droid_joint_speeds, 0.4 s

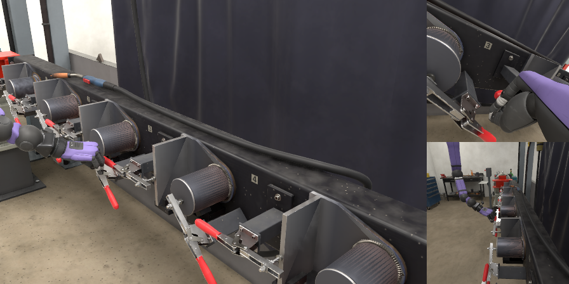R joints -31 -19 72 -35 0 -3, 139 295 860, -6 46 -89, 53 77 36, 0, tips 14 40 123, 21 47 118, 4 44 121, -13 52 120, -27 53 107. Torso joints 534. Base. Camera 1281 -208 1436, -70 60 -38, 65 76 0

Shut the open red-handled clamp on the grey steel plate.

[0.18, -0.07, 0.00, -0.12, 0.07, -0.07, 1.00, 0.000, -0.010, 0.000, -0.001, 0.009, 0.001, -0.002, 0.006, -0.001, 0.000, 0.008, 0.000, 0.000, 0.009, 0.002, 0.000, 0.002, 0.000, 0.001]
